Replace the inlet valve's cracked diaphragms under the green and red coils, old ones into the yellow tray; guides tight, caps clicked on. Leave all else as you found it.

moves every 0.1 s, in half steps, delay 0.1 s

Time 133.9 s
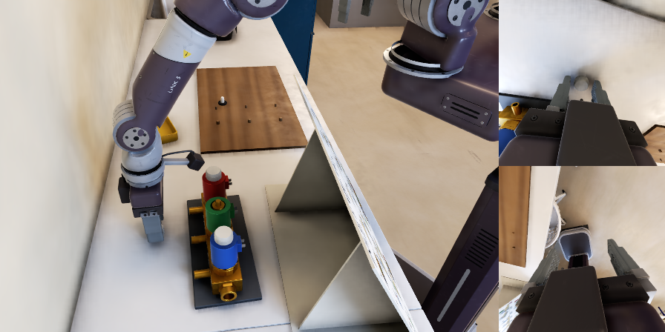C539 R579592537501600500578499563094e612484503 L457642374500600500482500598042e502531387

hold
hold
L502496500500500500476
hold
hold
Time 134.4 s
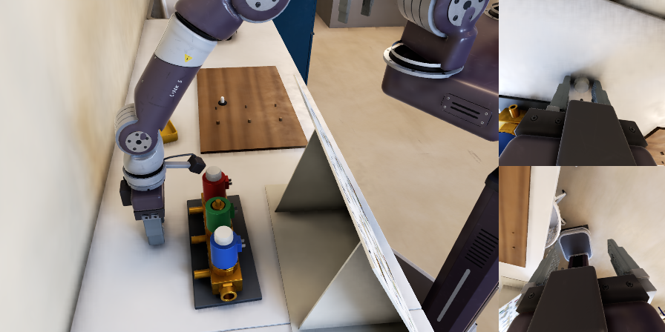C539 R579592537501600500578499563094e612484503 L457642374500600500482500598028e502531387

hold
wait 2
L502482500
L504462500
L508436499
L512416497
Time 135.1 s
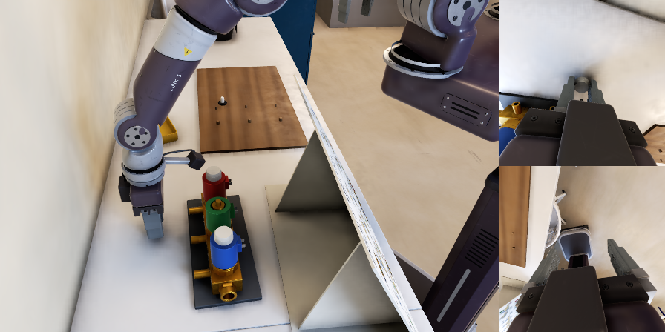C539 R579592537501600500578499563094e612484503 L457637374500600499482500598028e503525387

L521404496
L531402494
L546406489
L560416487
L578436483
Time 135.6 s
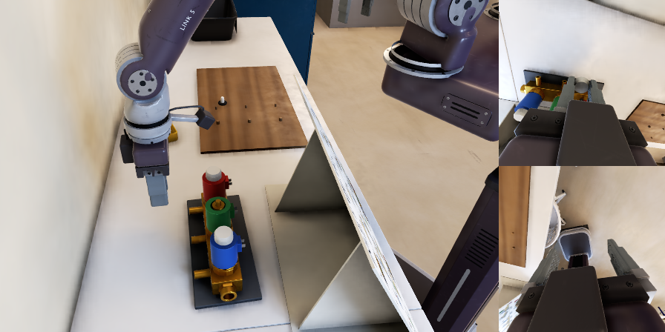C539 R579592537501600500578499563094e612484503 L465613372499600499482500598028e512502387

L589454478
L589474478
L579492481
L556514486
L535528492
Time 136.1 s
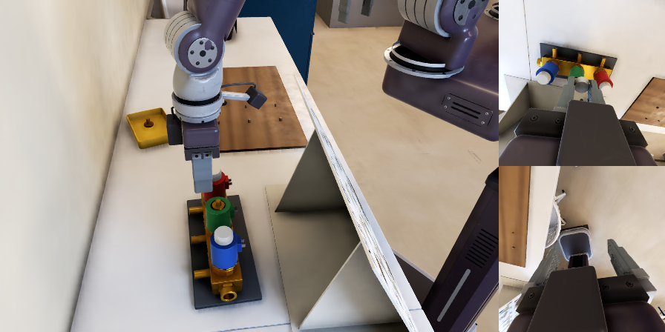C539 R579592537501600500578499563094e612484503 L485606368499600500482500598028e523492384

L518530498
L508522499
hold
hold
L504498500
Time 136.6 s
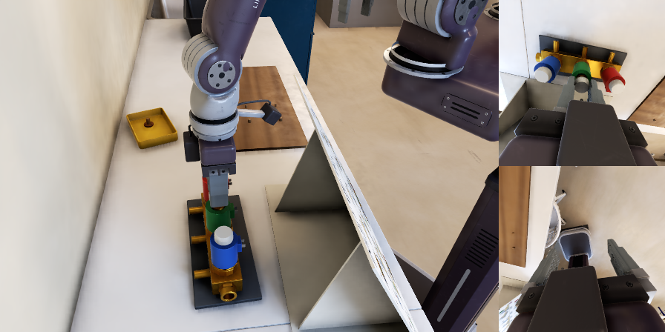C539 R579592537501600500578499563094e612484503 L488612367500600500482500598028e522495383

hold
hold
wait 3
L502500500
L502502500
L502506500
